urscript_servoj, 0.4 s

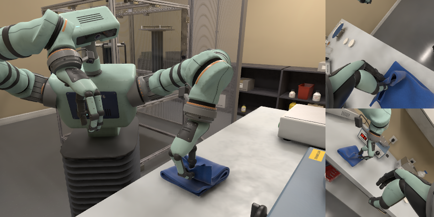R joints 132 36 -75 77 -111 81 -169, 589 97 1018, 0 0 -100, 76 65 0, 33, tips 13 16 104, 18 62 105, 3 62 105. L joints -51 146 74 67 151 -87 -4, 616 300 917, -22 25 -94, -62 71 33, 1, tips 13 -29 105, 19 -44 106, 3 -43 105. Torso joints 93. Camera 1035 221 1181, -96 6 -29, 6 100 0
servoj([2.3092, 0.6240, -1.3110, 1.3444, -1.9287, 1.4195, -2.9531]) # right
rq_move(150) # right
set_thumb([0.013, 0.016, 0.104]) # right
set_index([0.018, 0.062, 0.105]) # right
set_middle([0.003, 0.062, 0.105]) # right
servoj([-0.8850, 2.5437, 1.2937, 1.1674, 2.6284, -1.5197, -0.0749]) # left
rq_move(250) # left
set_thumb([0.013, -0.029, 0.105]) # left
set_index([0.019, -0.044, 0.106]) # left
set_middle([0.003, -0.043, 0.105]) # left
set_torso([0.093])

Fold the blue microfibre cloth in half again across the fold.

rq_move(151) # right
rq_move(152) # left
set_thumb([0.012, -0.017, 0.104]) # left
set_index([0.017, -0.061, 0.105]) # left
set_middle([0.004, -0.061, 0.105]) # left
